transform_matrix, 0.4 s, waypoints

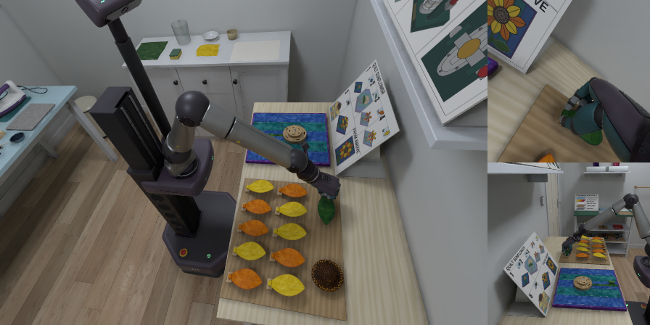R 648 -81 40, 4 0 -100, 100 -2 4, 3, tips 15 34 125, 16 60 125, 6 44 72, -10 41 64, -21 39 58. Base. Camera 514 -606 883, -18 60 -78, 98 16 -11
matrix: 0.021 0.999 0.042 0.648 1.000 -0.021 0.002 -0.081 0.003 0.042 -0.999 0.040; gripper: 0.003; thumb: 0.015 0.034 0.125; index: 0.016 0.060 0.125; middle: 0.006 0.044 0.072; ring: -0.010 0.041 0.064; little: -0.021 0.039 0.058
base: 0.000 0.000 0.000

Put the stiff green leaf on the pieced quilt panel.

matrix: 0.021 0.999 0.043 0.649 1.000 -0.021 0.002 -0.081 0.003 0.043 -0.999 0.051; gripper: 0.000; thumb: 0.016 0.050 0.119; index: 0.018 0.046 0.121; middle: 0.007 0.044 0.067; ring: -0.010 0.040 0.059; little: -0.020 0.039 0.055
